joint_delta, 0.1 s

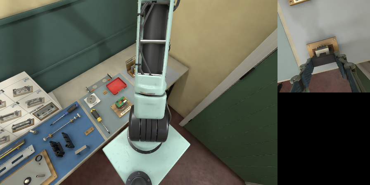R joints 44 35 -12 120 15 27 -68, 274 -337 97, 0 0 -100, 1 -100 0, 54. Torso joints 405. Base. Camera -29 89 744, 39 -35 -85, -67 -74 0

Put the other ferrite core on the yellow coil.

R500501500500500499500491 B500500500
